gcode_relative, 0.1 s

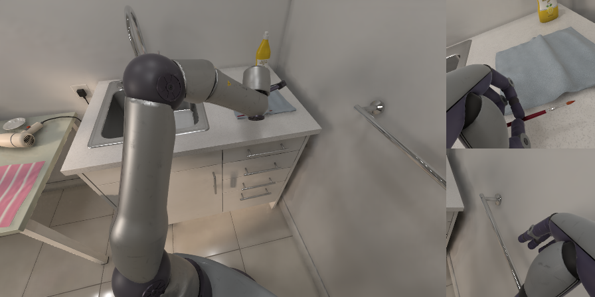R 395 -242 1225, 0 0 -100, 98 -20 0, 106, tips 16 -12 136, 28 115 137, 5 116 138, -18 116 134. L 629 196 966, 16 -22 -96, -68 -73 5, 0, tips 17 -41 114, 23 -56 115, 6 -32 81, -11 -28 72. Head 27 49. Camera 40 36 1442, 59 30 -75, 45 -89 0

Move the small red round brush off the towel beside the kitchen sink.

T2 G91 G1 X-16.2 Y16.4 Z2.6 A0.3 B0.2 C0.5 S0.0
